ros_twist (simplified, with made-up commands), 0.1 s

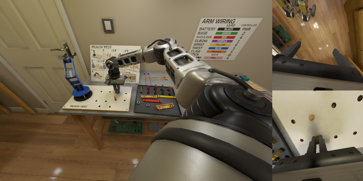R 522 -341 38, 0 0 -100, 78 62 0, 10. L 236 327 343, 0 0 -100, 0 100 0, 110. Base. Head -48 40. Camera 96 -63 455, 51 -57 -64, -75 -67 0

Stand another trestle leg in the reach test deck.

right_twist: {linear: {x: 0.000, y: 0.000, z: 0.000}, angular: {x: 0.00, y: 0.00, z: 0.00}}
right_gripper: {position: 0.000}
left_twist: {linear: {x: 0.000, y: 0.000, z: 0.000}, angular: {x: 0.00, y: 0.00, z: 0.00}}
left_gripper: {position: 0.110}
cmd_vel: {linear: {x: 0.000, y: 0.000}, angular: {z: 0.00}}
head: {pan: 0.00, tilt: 0.00}
